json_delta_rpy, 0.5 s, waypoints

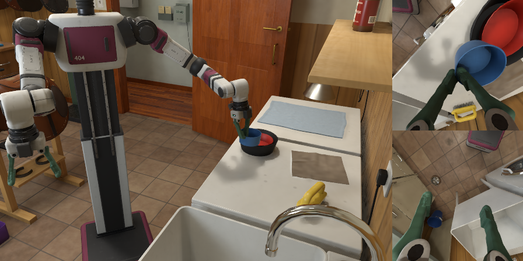R 562 -211 1091, 0 0 -100, 0 100 0, 100. L 335 561 972, 15 10 -98, -34 94 5, 1. Camera 1388 -49 1594, -84 31 -45, 35 94 1

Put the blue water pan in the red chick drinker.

{"right": {"position": {"x": 0.4, "y": -1.0, "z": -0.4}}, "left": {"position": {"x": -53.4, "y": 89.1, "z": -4.3}, "rotation": {"roll": 0.3, "pitch": 0.0, "yaw": 0.1}, "grip": 0.00}}
